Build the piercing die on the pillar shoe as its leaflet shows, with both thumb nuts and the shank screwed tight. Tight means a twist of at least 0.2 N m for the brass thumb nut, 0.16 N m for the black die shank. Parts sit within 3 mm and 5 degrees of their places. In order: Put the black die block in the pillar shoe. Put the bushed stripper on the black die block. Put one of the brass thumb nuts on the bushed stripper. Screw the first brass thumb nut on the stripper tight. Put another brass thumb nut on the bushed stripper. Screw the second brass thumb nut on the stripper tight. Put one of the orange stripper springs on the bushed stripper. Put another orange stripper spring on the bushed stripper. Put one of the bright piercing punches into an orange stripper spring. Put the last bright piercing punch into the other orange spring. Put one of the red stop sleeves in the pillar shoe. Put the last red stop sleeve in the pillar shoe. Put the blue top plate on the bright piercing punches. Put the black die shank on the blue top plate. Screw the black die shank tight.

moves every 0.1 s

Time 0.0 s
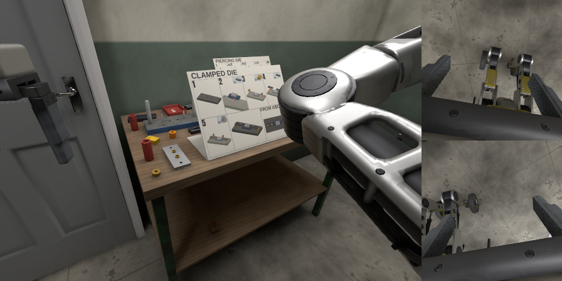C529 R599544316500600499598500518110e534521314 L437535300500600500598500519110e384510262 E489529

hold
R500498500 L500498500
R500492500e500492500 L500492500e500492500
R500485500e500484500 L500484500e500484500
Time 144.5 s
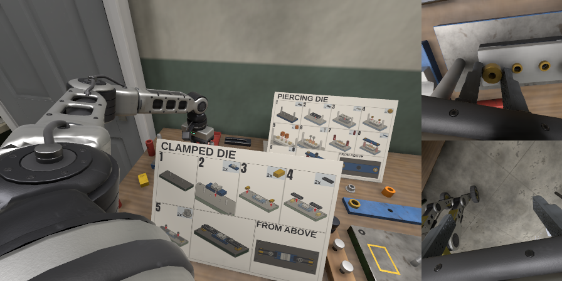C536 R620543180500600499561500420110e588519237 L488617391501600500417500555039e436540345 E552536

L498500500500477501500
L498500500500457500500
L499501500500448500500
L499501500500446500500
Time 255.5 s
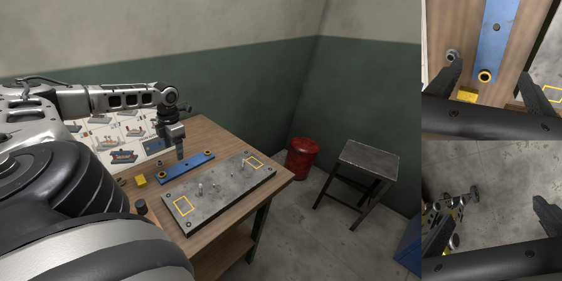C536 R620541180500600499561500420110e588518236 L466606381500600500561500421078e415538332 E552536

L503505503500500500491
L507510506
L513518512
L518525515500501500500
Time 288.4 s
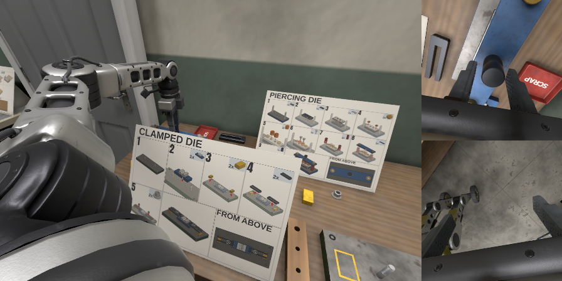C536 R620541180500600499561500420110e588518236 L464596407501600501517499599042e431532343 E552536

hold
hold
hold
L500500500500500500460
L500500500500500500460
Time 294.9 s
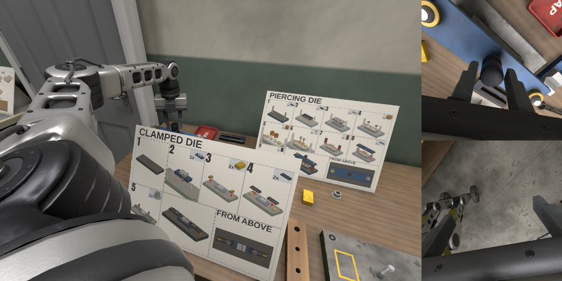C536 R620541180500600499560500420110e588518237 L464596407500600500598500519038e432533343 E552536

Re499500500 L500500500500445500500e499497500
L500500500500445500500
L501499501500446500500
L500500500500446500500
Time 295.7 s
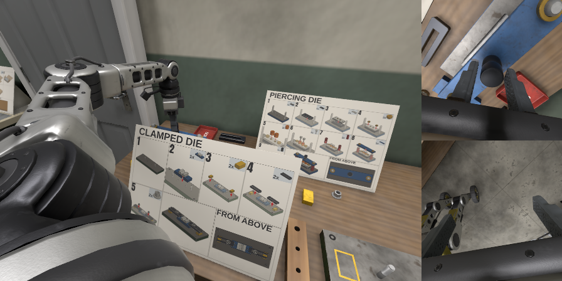C536 R620541180500600499561500420110e588518236 L464596408500600500477500597038e432533343 E552536

L500500500500449500500e502498500
L499500500500468500500
L500500500500488500500
hold
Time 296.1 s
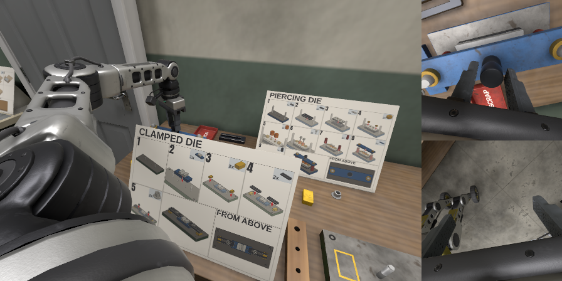C536 R620541180500600499560500420110e588518237 L464596408500600501434500575038e432532343 E552536

hold
hold
L500500500500501500462
hold
hold
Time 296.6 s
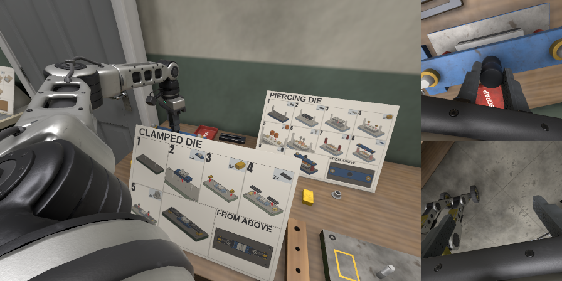C536 R620541180500600499561500420110e588518237 L464596408500600500434500575029e432532343 E552536

hold
L500500500500512500500
L501500500500533500500
L501500500500548500500
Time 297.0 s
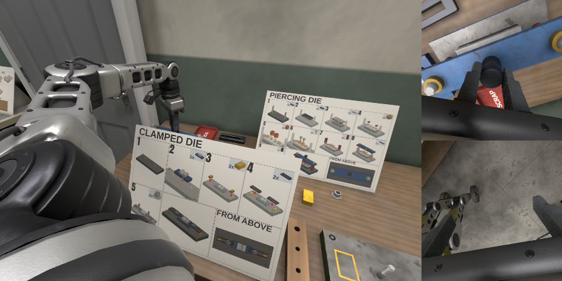C536 R620541180500600499561500420110e588518237 L464596408500600500452500588029e432533343 E552536

L501500500500553500500
L501500500500554500500
L501500500500555500500e501498499
L501500499500555500500
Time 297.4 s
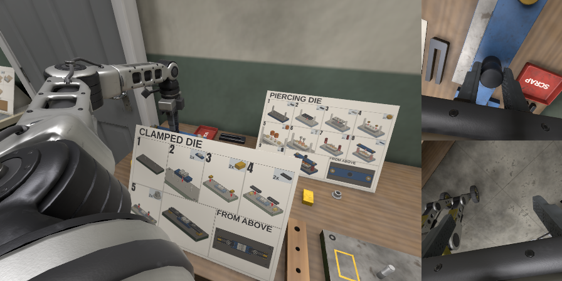C536 R620541180500600499560500420110e588518236 L464596408500600500529500596029e432533343 E552536

L501500499500554500500
L501500499500554500500
L501499499499555500500
L501499499499555500500
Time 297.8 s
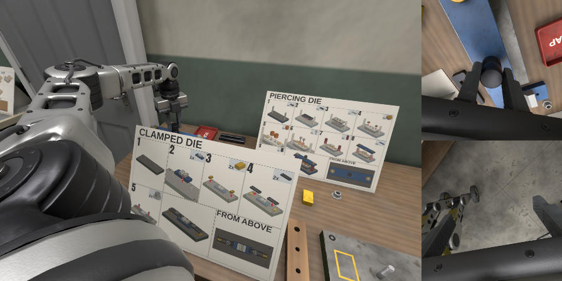C536 R620542180500600499561500420110e588518236 L464597408500600500589499545029e432533343 E552536

L501499498499554500500
L501499498500554500500
Re500500499 L501499498500554500500e501497500
L500499498499554500500
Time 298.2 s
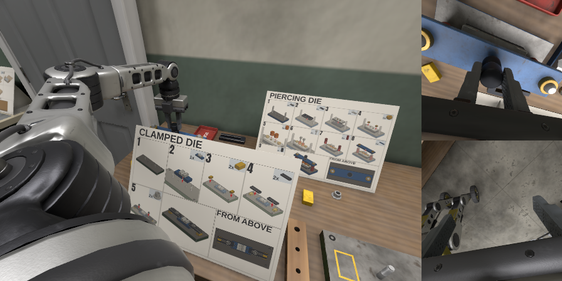C536 R620542180500600499561500420110e588518236 L464597407501600500597500477029e432533343 E552536

L500499498499554501500
L499499498499555501500
L499499499500555500500
L499499499500554500500
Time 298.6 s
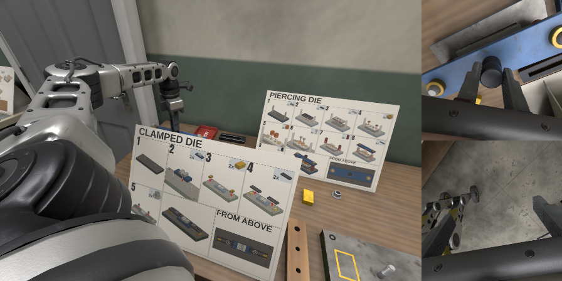C536 R620541180500600499561500420110e588518236 L464596407500600500542500409029e432533343 E552536

L499499499500554501500
L499499499500554501500
L498499499500554500500
L498499499500554500500e500497500
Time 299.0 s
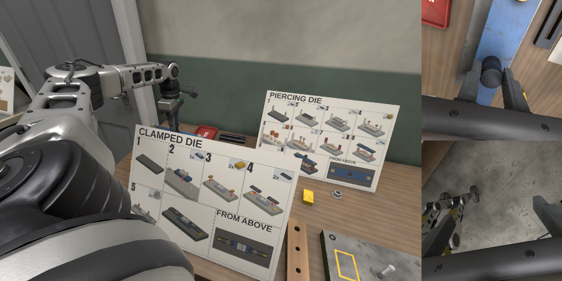C536 R620541180500600499561500420110e588518236 L464596407500600500464500407029e432533343 E552536

Re501503500 L499499500500554501500
L499499500500554500500e502499500
L499499500500554500500
L499499500500555500500
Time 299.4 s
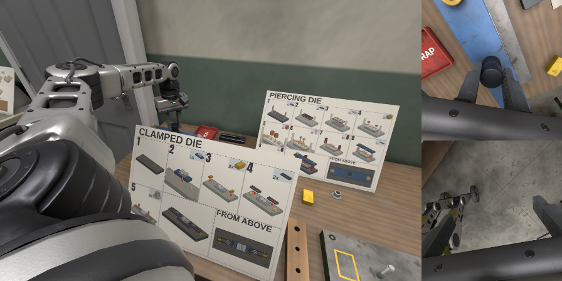C536 R620541180500600499561500420110e588518236 L464597408500600500408500461029e432533343 E552536

L500499501500555500500
L500499501500542500500
L500499501501521500500
hold
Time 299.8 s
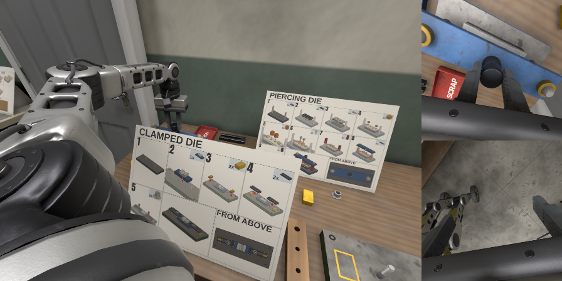C536 R620541180500600499561500420110e588518236 L464597408500600500402500519029e432533344 E552536

hold
L500499501500499500515
L500500501500496500509
L500501500500478500500
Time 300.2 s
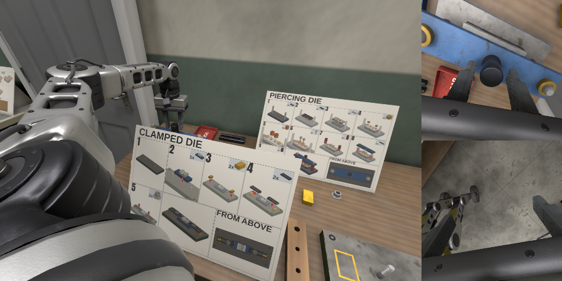C536 R620541180500600499561500420110e588518236 L464597408500600500402500517038e432533344 E552536

L500501500501457500500
Re500500499 L500500500500447500500e500497500
L500499500500446500500
L501499500500446500500
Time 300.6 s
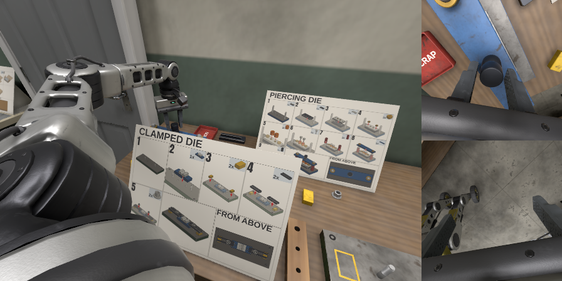C536 R620541180500600499561500420110e588518236 L464596408500600500414500450038e432532344 E552536

L500501499500446500500
L500500500500446500500
L499500500500446500500
L500500500500446500500
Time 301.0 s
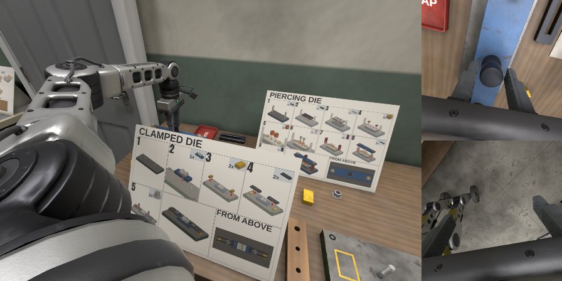C536 R620541180500600499561500420110e588518236 L464596408500600500476500403038e432533343 E552536

L500500500500446500500
L500500500500446500500e503497501
L500500500499445500500
L501499501500445500500
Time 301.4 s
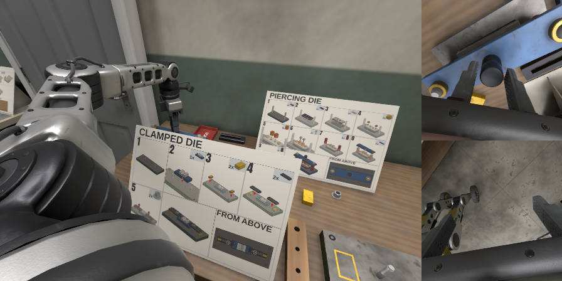C536 R620541180500600499560500420110e588518236 L464597407500600500554500416038e432532344 E552536

L500500500500446500500
L499500499500446500500
L499500499500446500500
L500500500500446500500
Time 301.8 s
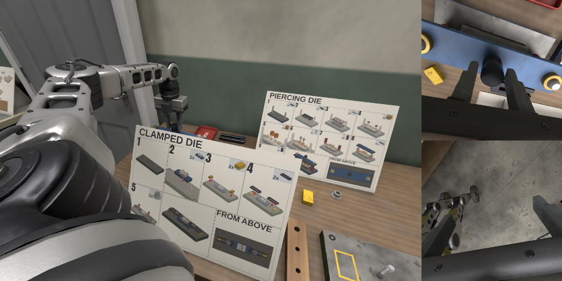C536 R620542180500600499561500420110e588518236 L464597407500600500598500480038e432533343 E552536

L500500500500446500500
L500500500500446500500
Re500500499 L500500500500446500500e500497500
L500500500500446500500
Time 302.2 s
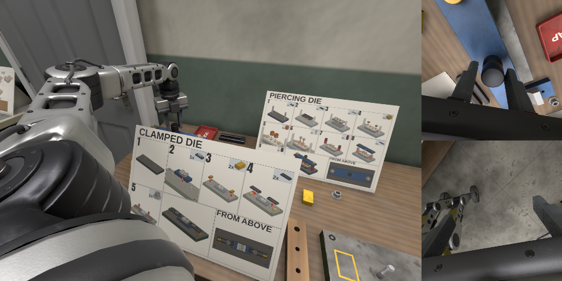C536 R620541180500600499561500420110e588518236 L464597407500600500583500556038e432533343 E552536

L501499501500446500500
L500500500500445500500
L500500500501445500500
L500500499500446500500
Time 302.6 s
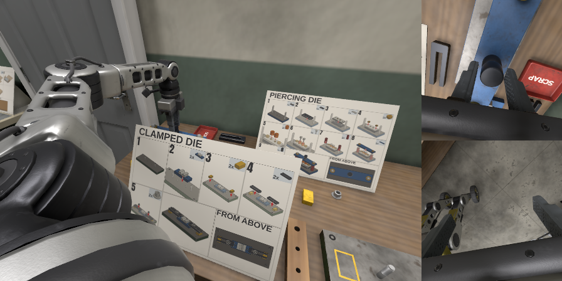C536 R620541180500600499561500420110e588518236 L464596408500600500516500599038e432533343 E552536

L500500500500446500500
L500500501500446500500e502498500
L500501500500450500500
L501500500500468500500
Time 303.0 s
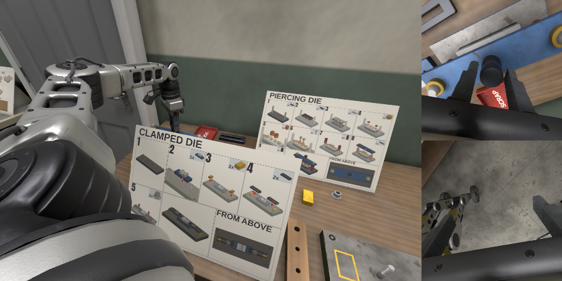C536 R620541180500600499560500420110e588518236 L464597408500600500442500582038e432533344 E552536

L500500500500488500500
hold
hold
L500500500500500500462
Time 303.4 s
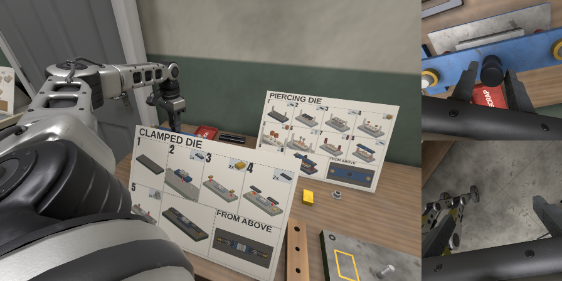C536 R620541180500600499561500420110e588518236 L464597408500600500434500575038e432533344 E552536

hold
hold
hold
L500500500500504500500
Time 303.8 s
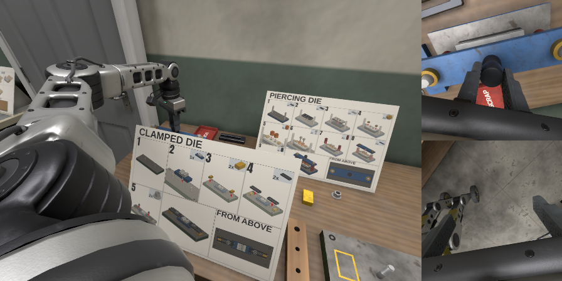C536 R620541180500600499561500420110e588518236 L464597408500600500434500575029e432533344 E552536

L500500500500523500500
L500500500500543500500
L500500500500552500500
L500500500500554500500
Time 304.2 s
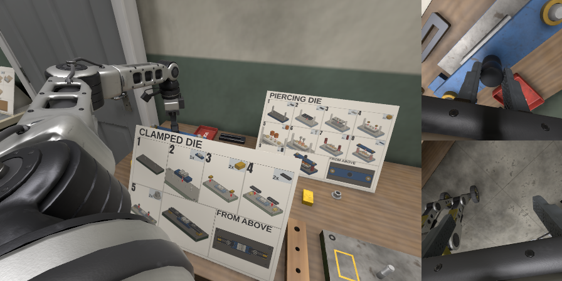C536 R620541180500600499561500420110e588518236 L464597408500600500490500599029e432533344 E552536

Re500500499 L500500499500554500500e499497499
L500500499500554500500
L500500499500554500500
L499500499500554500500
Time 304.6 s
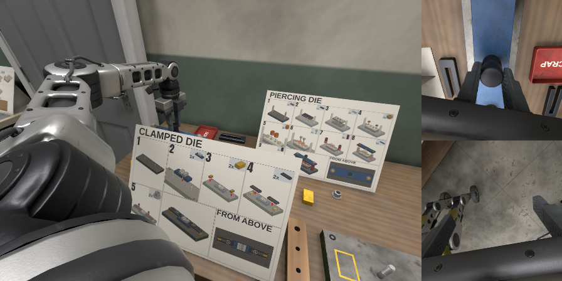C536 R620541180500600499561500420110e588518236 L464596407500600500564500577029e432532343 E552536

L499499500500554500500
L499499500499555500500
L500499500500555500500
L500499500500554500500
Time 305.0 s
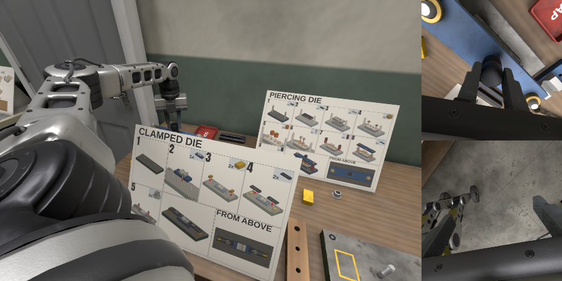C536 R620541180500600499561500420110e588518236 L464596407500600500600500506029e432533343 E552536

L500499500500554500500
L500499499500554500500e502498500
L499499499500554500500
L499499499499554500500
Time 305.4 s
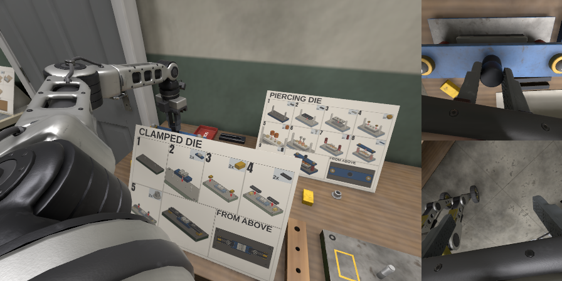C536 R620541180500600499560500420110e588518236 L464597407500600500574500433029e432532343 E552536

L499500499499554500500
L499500499500554500500
L499500499500555500500
L500500500499555500500
